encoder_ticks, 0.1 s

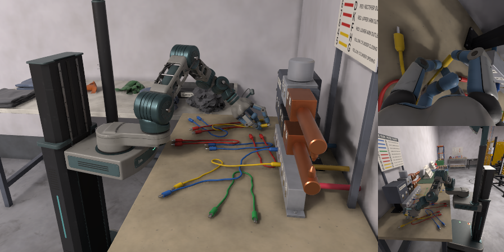R joints -12 -69 49 87 50 22 139, 539 453 21, 72 2 -69, 3 -100 0, 4, tips 0 -11 157, 45 0 158, 0 12 157, 23 0 98. Torso joints 555. Base. Camera 758 -962 601, -35 86 -38, 93 36 -2
1914,1267,2602,3038,2616,2302,3632,4,0,-11,157,45,0,158,0,12,157,23,0,98,555,0,0,2048

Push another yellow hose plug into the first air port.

1914,1267,2602,3038,2617,2302,3632,0,0,-9,158,42,0,158,0,11,156,23,0,99,555,0,0,2048
